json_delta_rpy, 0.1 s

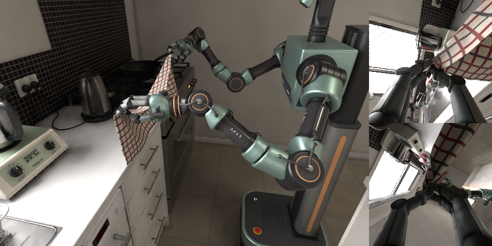R 630 26 1199, 30 92 -25, -83 12 -55, 0, tips 0 -3 141, 12 4 144, -12 5 144. L 666 462 1138, 98 14 -12, -9 -20 -98, 0, tips 0 3 146, 12 -3 147, -12 -5 147. Camera 345 1008 1432, 20 -85 -49, -97 -22 -2

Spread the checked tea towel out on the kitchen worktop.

{"right": {"position": {"x": 6.4, "y": 1.5, "z": -2.2}, "rotation": {"roll": 0.2, "pitch": -2.4, "yaw": -1.2}}, "left": {"position": {"x": 3.7, "y": 14.9, "z": 12.5}, "rotation": {"roll": 2.7, "pitch": 0.0, "yaw": 1.1}}}
